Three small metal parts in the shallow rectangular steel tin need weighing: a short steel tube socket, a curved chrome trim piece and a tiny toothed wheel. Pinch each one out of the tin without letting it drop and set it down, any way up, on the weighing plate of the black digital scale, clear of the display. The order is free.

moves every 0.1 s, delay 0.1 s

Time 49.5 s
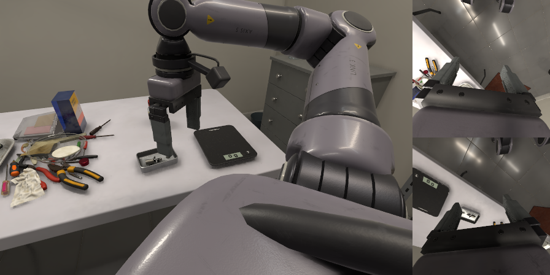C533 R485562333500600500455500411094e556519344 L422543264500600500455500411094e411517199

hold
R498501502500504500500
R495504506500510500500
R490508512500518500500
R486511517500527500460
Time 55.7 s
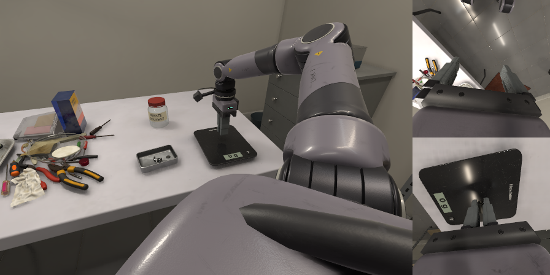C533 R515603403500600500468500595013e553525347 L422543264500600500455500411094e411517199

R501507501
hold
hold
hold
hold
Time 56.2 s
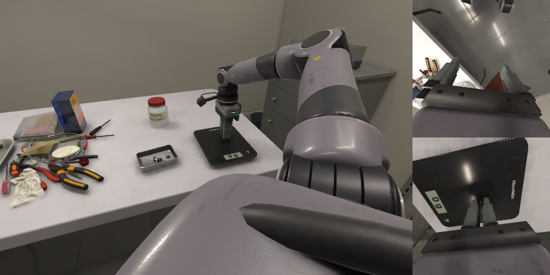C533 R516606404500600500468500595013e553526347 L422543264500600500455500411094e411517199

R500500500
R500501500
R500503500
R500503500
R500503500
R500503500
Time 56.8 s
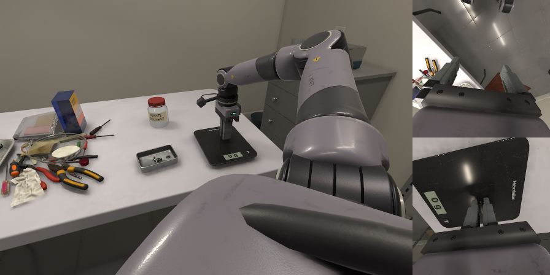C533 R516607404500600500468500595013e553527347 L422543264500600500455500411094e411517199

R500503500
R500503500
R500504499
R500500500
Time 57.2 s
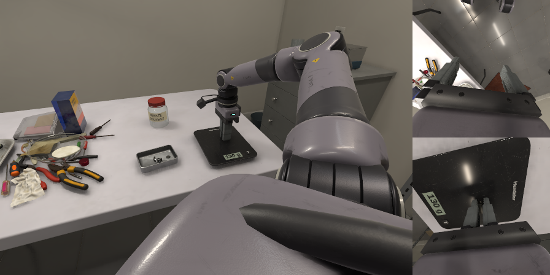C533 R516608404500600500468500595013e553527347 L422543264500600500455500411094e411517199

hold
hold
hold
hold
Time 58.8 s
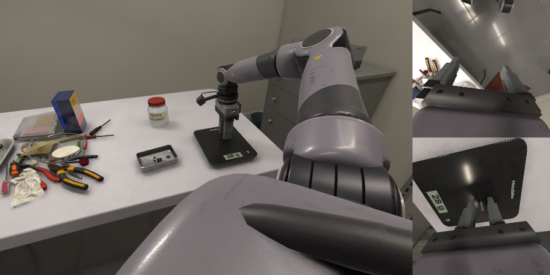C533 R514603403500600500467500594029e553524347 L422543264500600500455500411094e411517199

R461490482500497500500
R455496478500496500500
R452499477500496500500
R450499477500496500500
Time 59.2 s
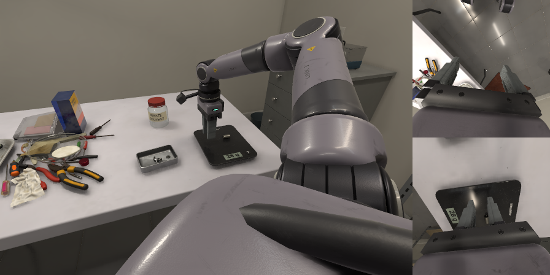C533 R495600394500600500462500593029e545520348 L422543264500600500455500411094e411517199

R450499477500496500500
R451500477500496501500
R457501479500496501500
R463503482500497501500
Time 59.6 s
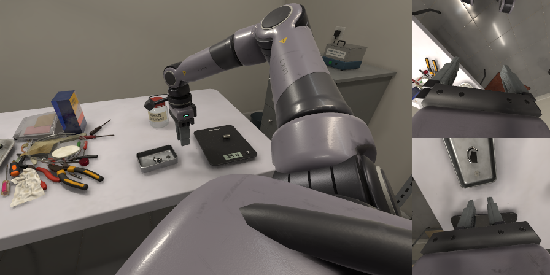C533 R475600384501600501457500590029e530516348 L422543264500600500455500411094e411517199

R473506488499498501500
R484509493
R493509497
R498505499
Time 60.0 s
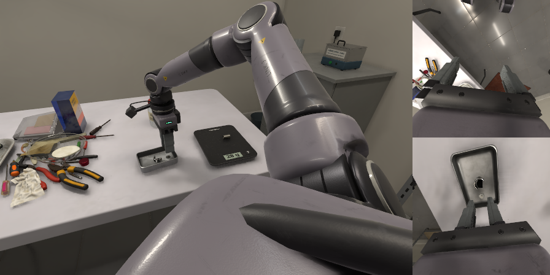C533 R467603380500600500455500589029e523517348 L422543264500600500455500411094e411517199

R500502501
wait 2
R500500500
R500501500
R500504500
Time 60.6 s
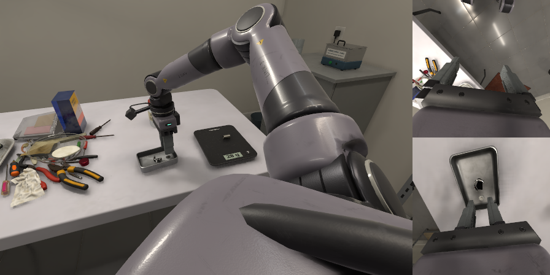C533 R467604381500600500455500589029e523517348 L422543264500600500455500411094e411517199

R500506500
R500505500
R500505500
R500506501
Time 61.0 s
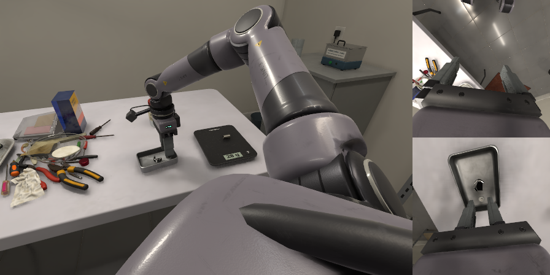C533 R467606380500600500455500589029e522518349 L422543264500600500455500411094e411517199

R500506501
R500505500
R500505500
R500505501
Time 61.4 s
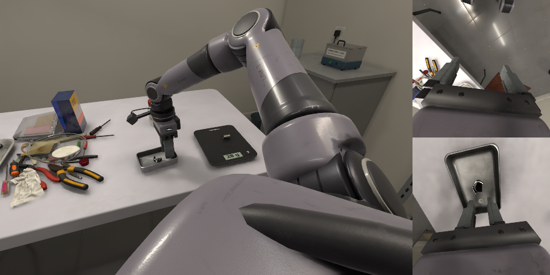C533 R467608381500600500455500589029e522519349 L422543264500600500455500411094e411517199

R500505501
R500505500
R500505500
R500504500
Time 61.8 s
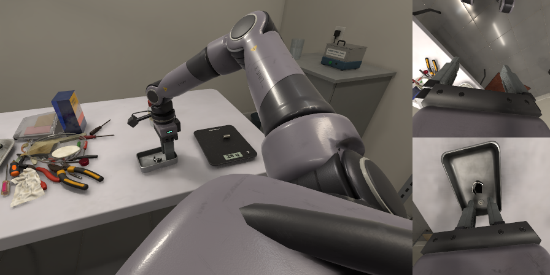C533 R467611381500600500455500589029e521520349 L422543264500600500455500411094e411517199

R500503500
R500503499
R500504499
R500500500
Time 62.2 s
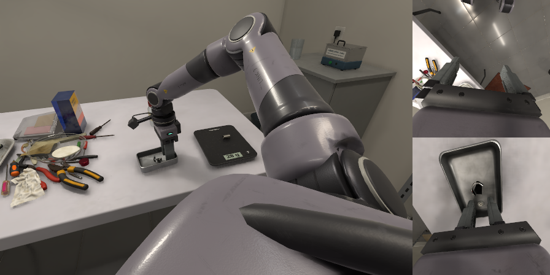C533 R467612381500600500455500589029e520520349 L422543264500600500455500411094e411517199

hold
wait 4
R500500500500500500471
hold
hold
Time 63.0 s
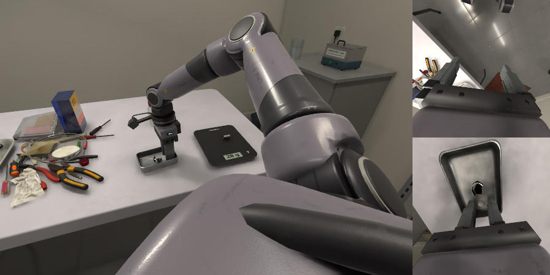C533 R467612381500600500455500589029e520520349 L422543264500600500455500411094e411517199

hold
hold
hold
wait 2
R500492500
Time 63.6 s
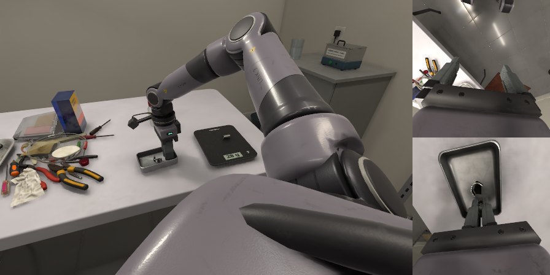C533 R467612381500600500455500589011e520520349 L422543264500600500455500411094e411517199

R501483500
R508474505
R518470511
R530480519
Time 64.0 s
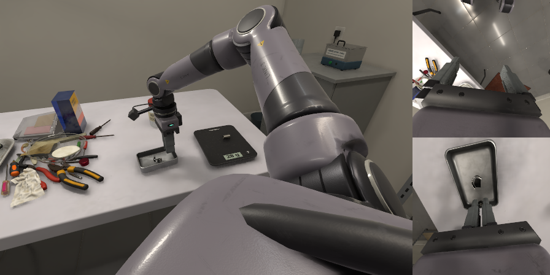C533 R469603382500600500455500589011e524518349 L422543264500600500455500411094e411517199

R540494525
R545500529
R546500530
R544500528
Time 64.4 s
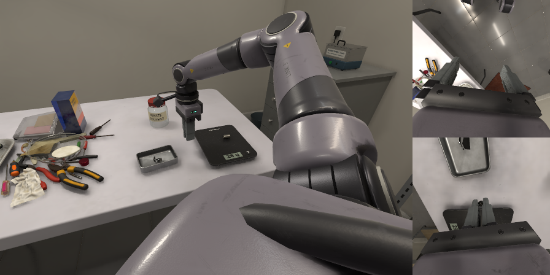C533 R489600395499600500455500589011e539521349 L422543264500600500455500411094e411517199

R540502526
R533507521
R523512516
R513514510
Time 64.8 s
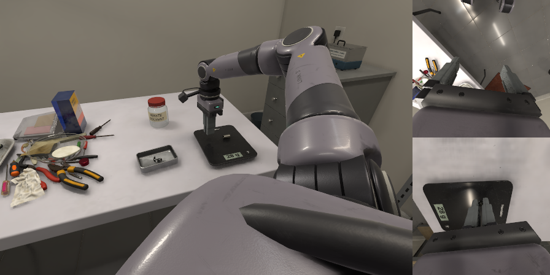C533 R503602404500600499455500589011e545526350 L422543264500600500455500411094e411517199

R505512504
R501507501
hold
hold
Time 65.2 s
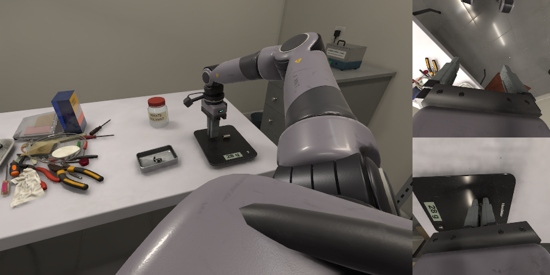C533 R504606405500600500455500589011e545528350 L422543264500600500455500411094e411517199

hold
R499503500
R499505500
R500505501
R500504501501500500514
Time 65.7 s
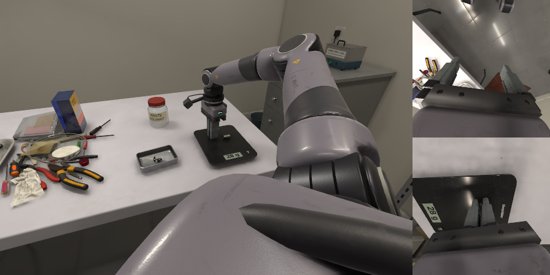C533 R504607405500600500455500589011e544528350 L422543264500600500455500411094e411517199

R500503500500500500513
hold
hold
hold
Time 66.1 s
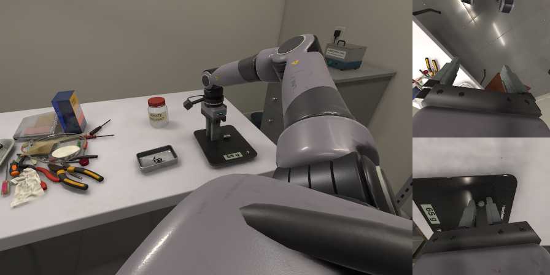C533 R504608405500600500455500589024e544529351 L422543264500600500455500411094e411517199

hold
hold
hold
hold
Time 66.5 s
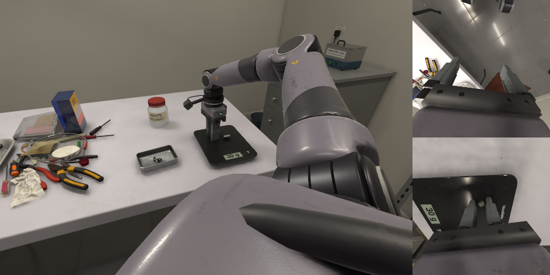C533 R504608405500600500455500589024e544529350 L422543264500600500455500411094e411517199

R500492500
R498483498500498500500
R489480493501493500500
R480483488500488500517
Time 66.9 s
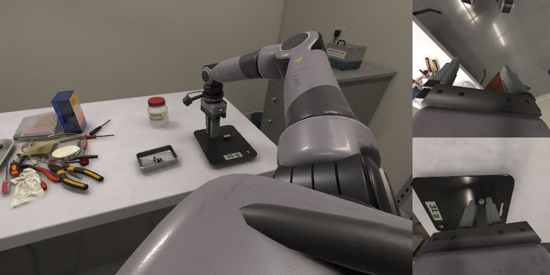C533 R503604405500600500453500588024e545527350 L422543264500600500455500411094e411517199

R473490484500484500500
R470497481500482500500
R469500480500482500500
R469501481500482500500
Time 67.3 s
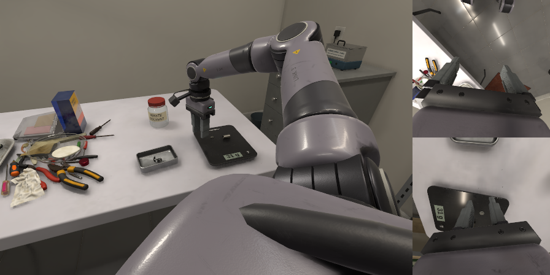C533 R490600397500600500431500572041e540522350 L422543264500600500455500411094e411517199

R469501480500481500500
R469500480499481500500
R469500480499481500500
R469501481500482500500
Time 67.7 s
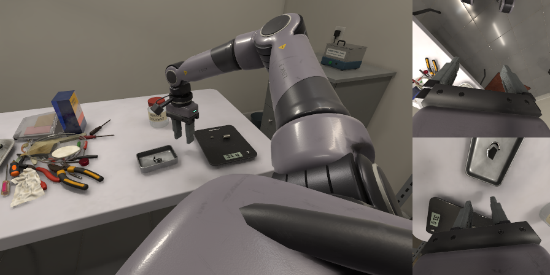C533 R478600389501600500415501553041e534520350 L422543264500600500455500411094e411517199

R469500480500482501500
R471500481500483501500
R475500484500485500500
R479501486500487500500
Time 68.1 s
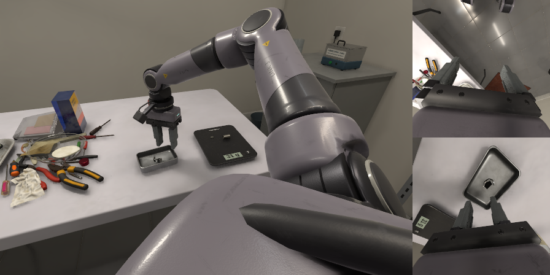C533 R464600380500600500403500526041e523518349 L422543264500600500455500411094e411517199

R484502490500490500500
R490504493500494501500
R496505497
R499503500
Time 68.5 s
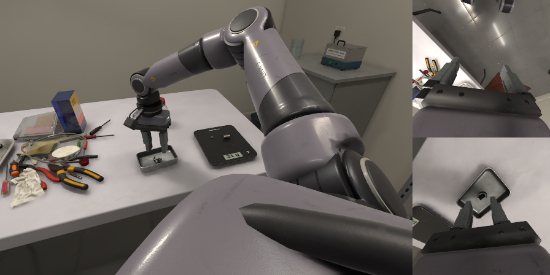C533 R459602377500600500401500516041e519518348 L422543264500600500455500411094e411517199

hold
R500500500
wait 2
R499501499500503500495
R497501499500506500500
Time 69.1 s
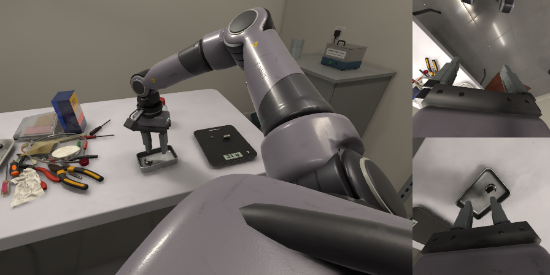C533 R459602377500600500401500517041e519518348 L422543264500600500455500411094e411517199

R495502498500509500500
R493502498500511500505
R493502498500513500500
R493502498500513500500
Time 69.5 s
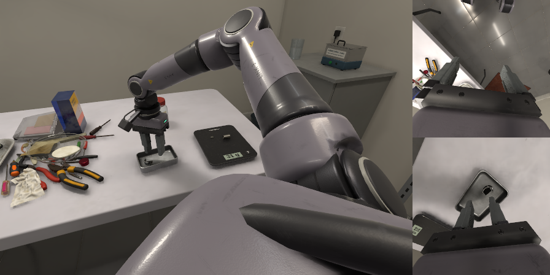C533 R457603376500600500405500531036e516518348 L422543264500600500455500411094e411517199

R494502498500512500500
R494502498500512500500
R494502498500513500500
R494503498500512500500
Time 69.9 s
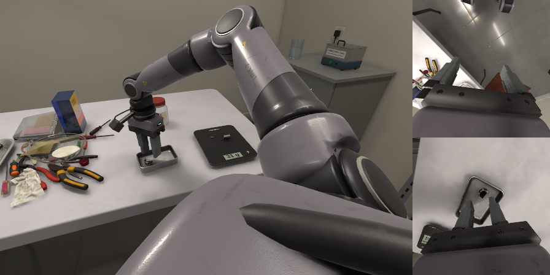C533 R454604375500600500413500548036e512518347 L422543264500600500455500411094e411517199

R496508499500508500500
R499515500
R500517500500501500500
R500513500
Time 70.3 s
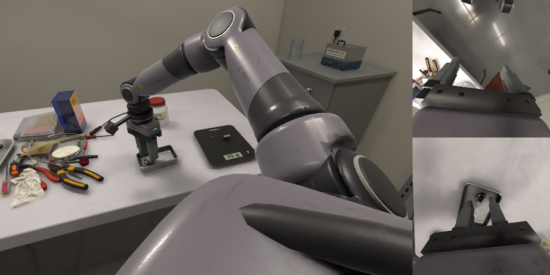C533 R453609375500600500418500557036e510520347 L422543264500600500455500411094e411517199

R500507500
hold
hold
R500500500500500500464
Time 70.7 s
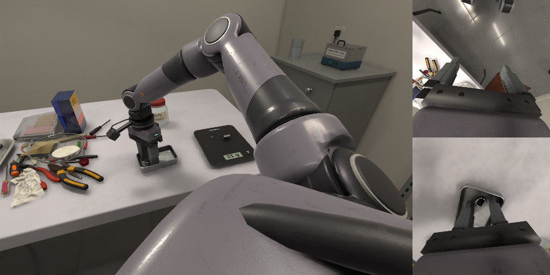C533 R453611375500600500418500557036e509521347 L422543264500600500455500411094e411517199

hold
hold
hold
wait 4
R500493500
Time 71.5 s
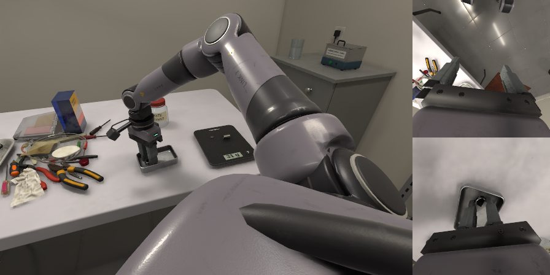C533 R453611375500600500418500557025e509521347 L422543264500600500455500411094e411517199

R501484500
R506474502
R515470505
R529479510
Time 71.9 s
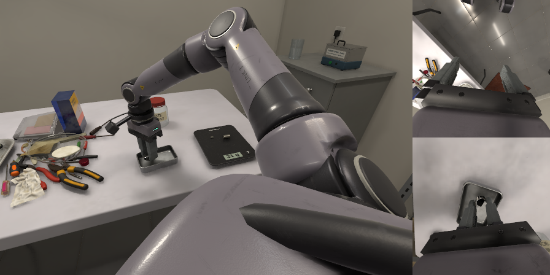C533 R455603375500600501418500557025e515516347 L422543264500600500455500411094e411517199

R541492514
R547500517
R548501517
R548500516
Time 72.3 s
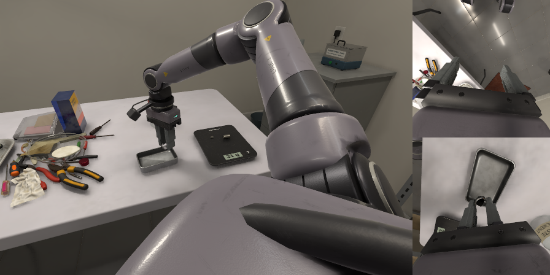C533 R472599382499600500418499557025e533517348 L422543264500600500455500411094e411517199

R547499516
R548499516
R548500516
R545501515
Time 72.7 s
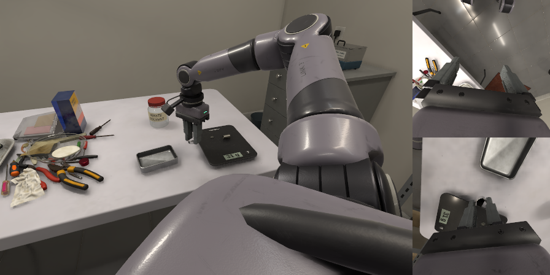C533 R493599388499600500418499557025e550523347 L422543264500600500455500411094e411517199

R541502514
R533507511
R524512508
R513513505
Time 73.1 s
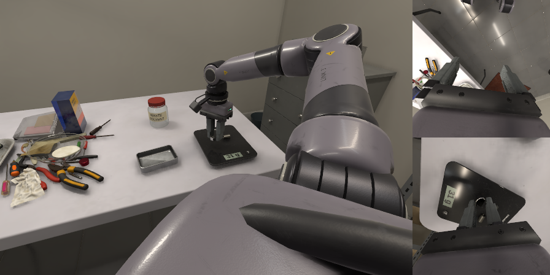C533 R509601394500600500418500557025e557524345 L422543264500600500455500411094e411517199

R505511503
R501506501
R500502500
hold
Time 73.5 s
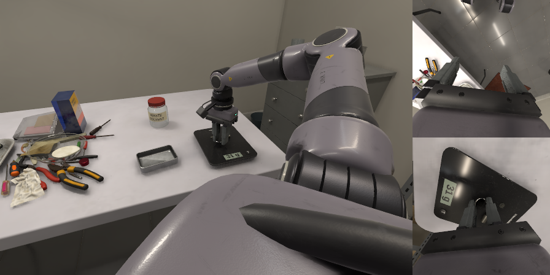C533 R511605395500600500418500557025e557525345 L422543264500600500455500411094e411517199

hold
R500502500
R500505500
R500506500
R500505501500500500515
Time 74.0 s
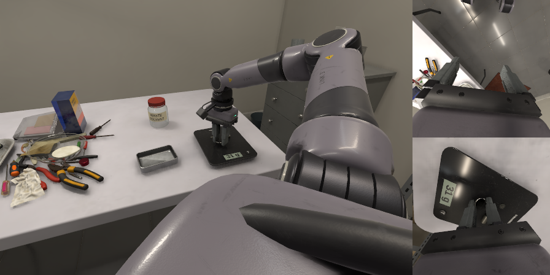C533 R511607394500600500418500557025e557526346 L422543264500600500455500411094e411517199

R500503500500500500513
hold
hold
hold
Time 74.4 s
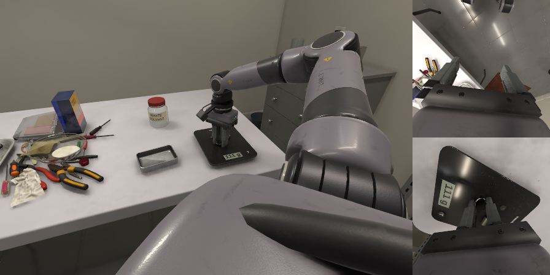C533 R511608395500600500418500557030e557527346 L422543264500600500455500411094e411517199

hold
hold
hold
R500494500
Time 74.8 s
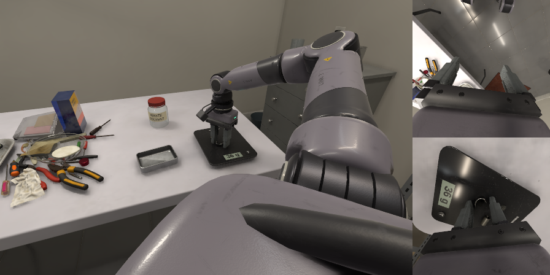C533 R511608394500600500418500557038e557527346 L422543264500600500455500411094e411517199

R500486500
R500476499
R500469496500500500540
R500467491500500500540
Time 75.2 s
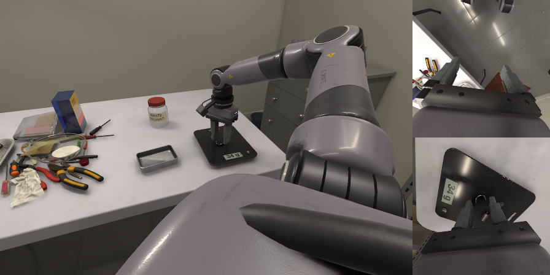C533 R511600394500600500418500557038e558521344 L422543264500600500455500411094e411517199

R500468487500500500540
R500473487499500500540
R500478489499500500540
R500485492500500500526
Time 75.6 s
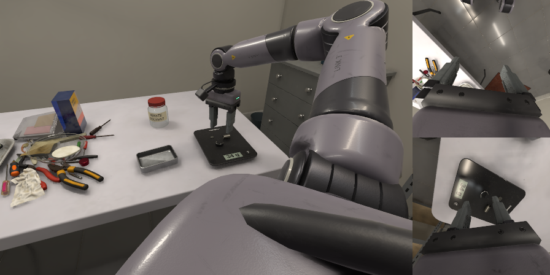C533 R511588389500600500418500557077e560514339 L422543264500600500455500411094e411517199

R500490495
R500496497
R500499499
hold
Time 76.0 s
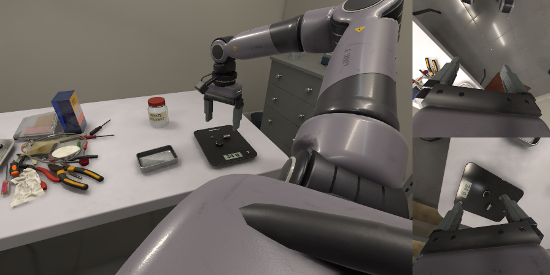C533 R511584387500600500418500557091e561512338 L422543264500600500455500411094e411517199

hold
hold
hold
hold
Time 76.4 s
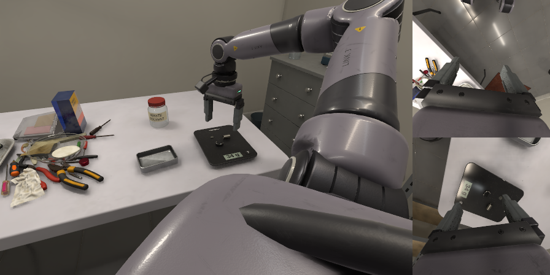C533 R511584387500600500418500557091e561512338 L422543264500600500455500411094e411517199

hold
hold
hold
hold
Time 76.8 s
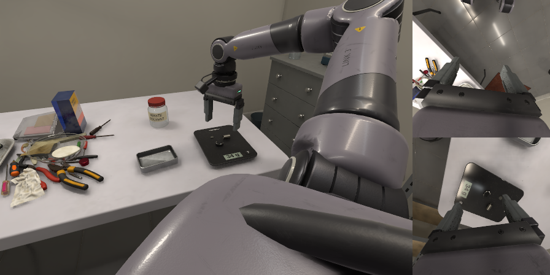C533 R511584387500600500418500557091e561512338 L422543264500600500455500411094e411517199

done
